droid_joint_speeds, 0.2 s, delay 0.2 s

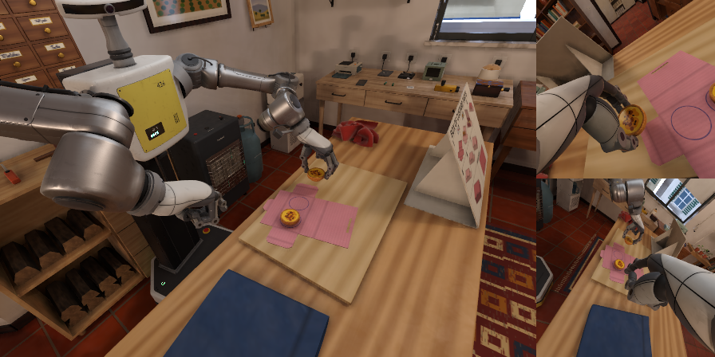R joints -48 133 45 107 152 -46 -57, 537 -333 217, 0 0 -100, 34 94 0, 0, tips 27 86 102, 31 118 131, 5 44 71, -11 41 63. L joints 62 45 -66 117 37 -87 82, 652 96 85, 0 0 -100, -100 0 0, 53, tips 13 -14 134, 26 -85 136, 7 -82 135, -11 -44 64. Torso joints 730. Base. Camera 824 -561 581, -38 70 -61, 90 42 -8

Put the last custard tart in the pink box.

[0.00, 0.00, 0.00, 0.00, 0.00, 0.01, 0.00, 1.00, 0.000, 0.000, 0.000, 0.000, 0.000, 0.000, 0.000, 0.000, 0.000, 0.000, 0.000, 0.000, 0.01, -0.32, -0.13, -0.07, -0.14, -0.15, 0.19, 0.64, 0.000, 0.000, 0.000, 0.000, 0.000, 0.000, 0.000, 0.000, 0.000, 0.000, 0.000, 0.000, 0.002, 0.000, 0.000, 0.00]
